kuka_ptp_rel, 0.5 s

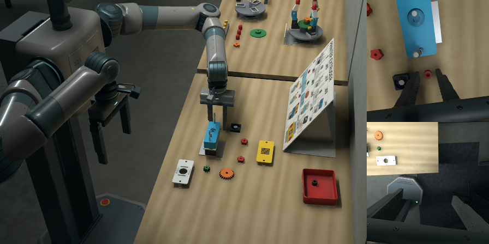R joints 114 63 -83 131 -62 104 -108, 396 -300 363, 0 0 -100, 0 -100 0, 128. L joints 68 52 -87 119 72 -84 -12, 493 271 17, 0 0 -100, -98 -19 0, 42. Torso joints 759. Base. Camera 1057 -1227 1333, -34 70 -63, 92 40 -5

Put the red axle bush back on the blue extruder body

L: PTP_REL {A1 -0.09, A2 0.07, A3 0.01, A4 0.07, A5 -0.07, A6 0.09, A7 0.02}
L: GRIP(11.9)
